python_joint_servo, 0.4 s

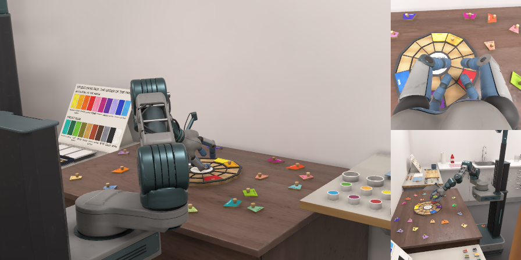R joints 71 -121 53 73 39 15 165, 649 164 928, 76 -4 -65, -50 -68 -54, 37, tips 0 -28 157, 28 0 157, 0 28 157, -28 0 157. Torso joints 589. Base. Camera -790 -1042 1508, 73 63 -25, 64 -76 -5
arm.servo_j([1.240, -2.118, 0.931, 1.272, 0.687, 0.258, 2.874])
arm.gripper.move(0.037)
arm.move_thumb(0.000, -0.028, 0.157)
arm.move_index(0.028, 0.000, 0.157)
arm.move_middle(0.000, 0.028, 0.157)
arm.move_ring(-0.028, 0.000, 0.157)
torso.move(0.589)
base.move(0.000, 0.000, 0.000)

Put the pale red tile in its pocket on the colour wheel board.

arm.servo_j([1.131, -1.807, 1.015, 1.063, 0.719, 0.425, 2.820])
arm.gripper.move(0.041)
arm.move_thumb(0.000, -0.030, 0.157)
arm.move_index(0.031, 0.000, 0.157)
arm.move_middle(0.000, 0.030, 0.157)
arm.move_ring(-0.030, 0.000, 0.157)
torso.move(0.590)
